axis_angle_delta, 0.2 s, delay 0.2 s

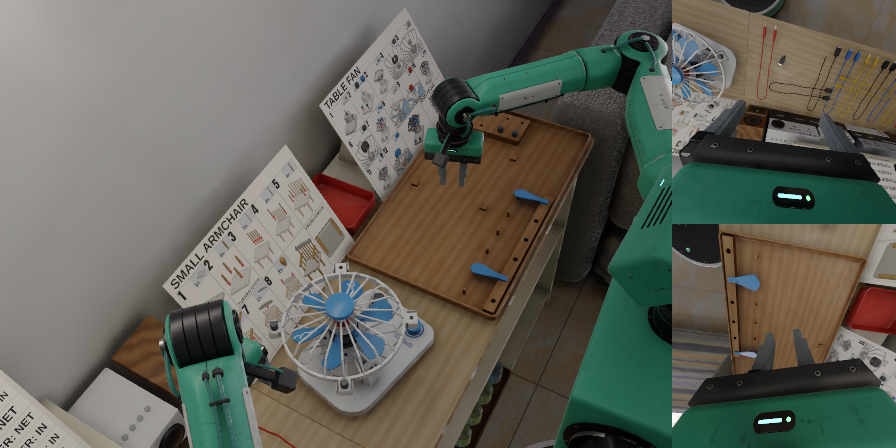R 509 -357 231, 1 0 -100, 96 28 0, 27. L 537 334 428, 0 0 -100, 0 100 0, 110. Base. Camera 140 598 1322, 37 -53 -76, -87 -47 -10

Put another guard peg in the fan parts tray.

right position: -0.3 9.2 3.1; rotation: -0.02 0.03 1.00 4.0
left position: 0.0 0.0 0.0
base: 0.0 0.0 0.0
